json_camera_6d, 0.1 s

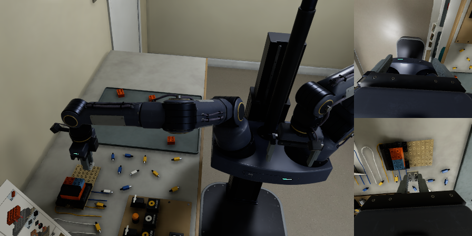R -309 156 1022, -4 77 64, 11 -63 76, 25. L 335 123 878, -4 77 64, -99 -11 7, 110. Base. Camera 906, 4 -77 -64
{"right": {"position": [-0.309, 0.156, 1.022], "rotation": [-0.993, -0.100, 0.064, 0.113, -0.635, 0.764], "gripper": 0.025}, "left": {"position": [0.335, 0.123, 0.878], "rotation": [-0.124, 0.631, -0.766, -0.992, -0.107, 0.072], "gripper": 0.110}, "base": [0.000, 0.000, 0.000]}

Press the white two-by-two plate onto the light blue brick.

{"right": {"position": [-0.334, 0.178, 1.000], "rotation": [-0.993, -0.105, 0.061, 0.114, -0.630, 0.768], "gripper": 0.000}, "left": {"position": [0.335, 0.123, 0.878], "rotation": [-0.124, 0.630, -0.766, -0.992, -0.107, 0.072], "gripper": 0.110}, "base": [0.000, 0.000, 0.001]}
